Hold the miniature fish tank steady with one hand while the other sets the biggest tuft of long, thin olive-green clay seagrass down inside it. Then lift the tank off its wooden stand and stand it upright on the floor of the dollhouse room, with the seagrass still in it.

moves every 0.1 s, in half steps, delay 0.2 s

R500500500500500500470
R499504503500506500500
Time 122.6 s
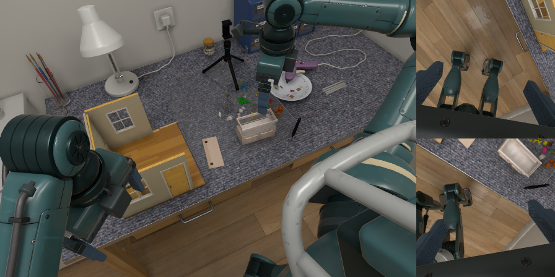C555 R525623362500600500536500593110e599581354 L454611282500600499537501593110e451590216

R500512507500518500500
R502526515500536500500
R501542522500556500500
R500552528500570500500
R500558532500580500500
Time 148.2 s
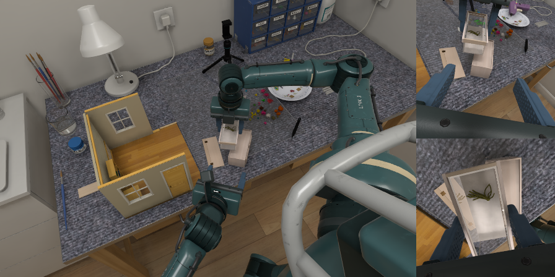C555 R497680380500600499599500488055e570630378 L499666333526544586596500471080e449646221

R389504527503470501500
R386506519501470502500
R387510508501470502500
R391514487501468502500
R401520460503470501500
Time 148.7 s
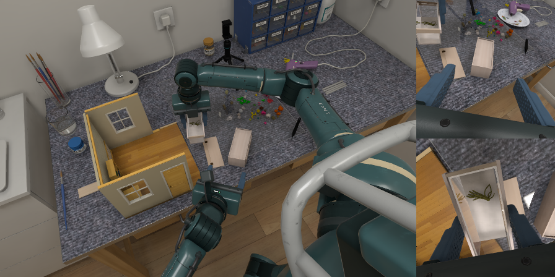C555 R469681387500600499599500515055e539636375 L499666333526544586596500471080e449646221

R418534446503474501500
R436554445501480502500
R458560459501486502500
R481552479e486516487
R494532494e498506497
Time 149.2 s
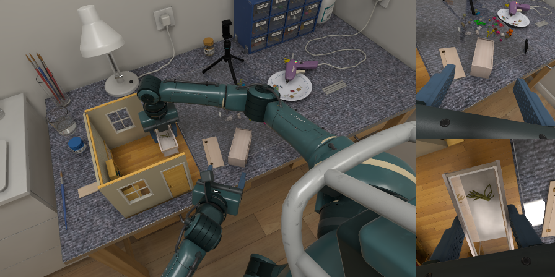C555 R447691376500600499593500537055e521640367 L499666333526544586596500471080e449646221

R500514500
hold
R500500500
hold
R500502500
R500506500
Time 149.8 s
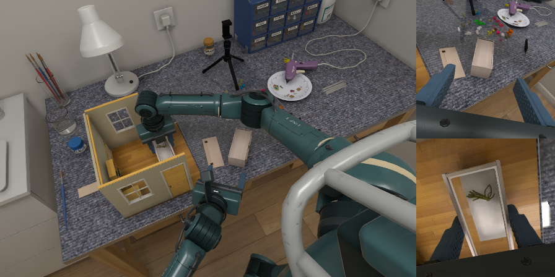C555 R446696374500600500592500539055e520641366 L499666333526544586596500471080e449646221

R500508500
R500508500
R500506500
R500506500
R500506500
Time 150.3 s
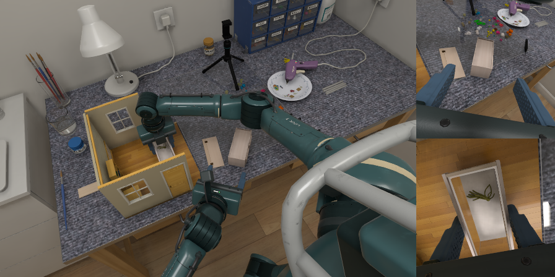C555 R446698374500600500592500539055e520642366 L499666333526544586596500471080e449646221

R500508500
R500508500
R500506500
R500500500
hold
hold
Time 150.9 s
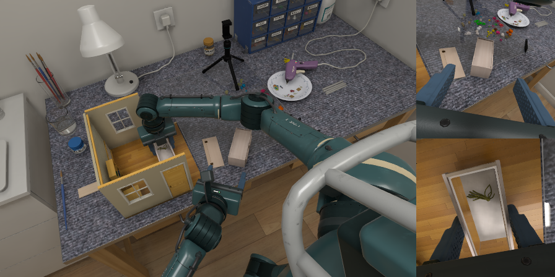C555 R446699374500600500592500539055e520642366 L499666333526544586596500471080e449646221

hold
hold
hold
R500500500500500500524
hold
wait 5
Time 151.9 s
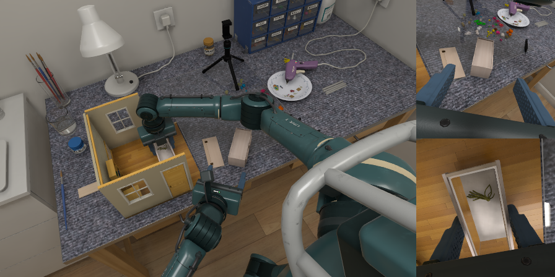C555 R446699374500600500592500539060e520642366 L499666333526544586596500471080e449646221

hold
hold
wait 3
R500486500
R500470500
R505446501
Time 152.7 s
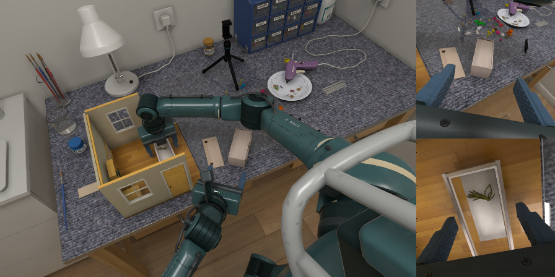C555 R446699374500600500592500539079e520642366 L499666333526544586596500471080e449646221

R519434505500502500500
R548444516500514500500
R579468526500526500500
R597488532499532498500
R600494530499532498500
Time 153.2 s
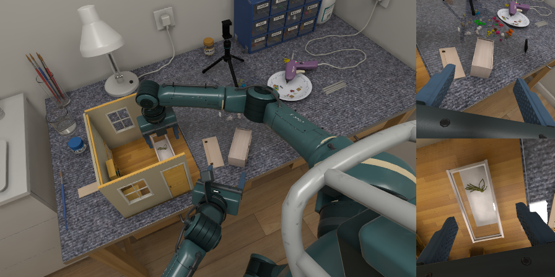C555 R452686376499600500594500533079e530638372 L499666333526544586596500471080e449646221

R603500522499532498500
R605502513498532501500e606478524
R606504504498532501500
R605504495499534498500
R603506487499532498500
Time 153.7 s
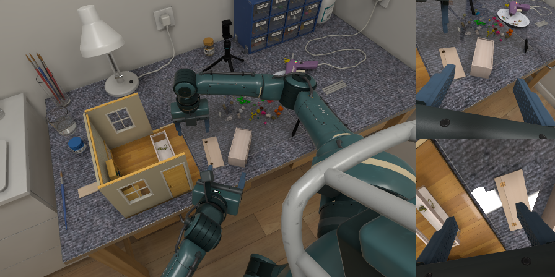C555 R478685382499600500600501504079e557634378 L499666333526544586596500471080e449646221

R602508480499532498500
R595508477497530499500
R584506477497526499500
R563506482499514498500
R541504488
